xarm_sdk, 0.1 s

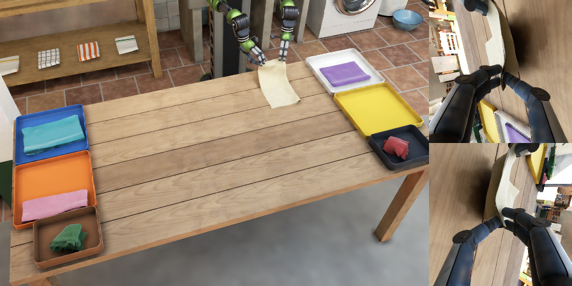R 574 -61 104, 70 43 -57, 49 30 82, 0, tips 0 -4 144, 12 10 147, -12 9 147. L 573 66 108, 71 -41 -57, -49 29 -82, 0, tips 0 9 146, 12 -6 147, -12 -4 147. Base. Camera 2161 -784 1393, -64 19 -74, 29 96 0
right.set_servo_cartesian([574.2, -60.6, 104.3, 124.9, -0.2, 121.6])
right.set_gripper_position(0)
right.move_thumb(0.0, -4.3, 143.5)
right.move_index(11.5, 10.3, 146.7)
right.move_middle(-11.5, 9.4, 146.9)
left.set_servo_cartesian([572.6, 66.3, 108.2, -124.9, 0.2, -120.0])
left.set_gripper_position(0)
left.move_thumb(0.0, 9.3, 145.8)
left.move_index(11.5, -5.8, 147.1)
left.move_middle(-11.5, -4.3, 146.9)
base.move(0.0, 0.0, 0.0)

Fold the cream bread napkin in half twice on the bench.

right.set_servo_cartesian([546.7, -60.5, 77.4, 126.4, -0.3, 121.6])
right.set_gripper_position(2)
right.move_thumb(0.0, -0.6, 142.1)
right.move_index(11.5, 4.2, 144.1)
right.move_middle(-11.5, 4.1, 144.7)
left.set_servo_cartesian([545.2, 66.5, 81.3, -126.5, 0.1, -120.0])
left.move_thumb(0.0, 5.4, 144.4)
left.move_index(11.5, -2.4, 145.2)
left.move_middle(-11.5, -0.6, 145.3)
base.move(0.0, 0.2, 0.0)
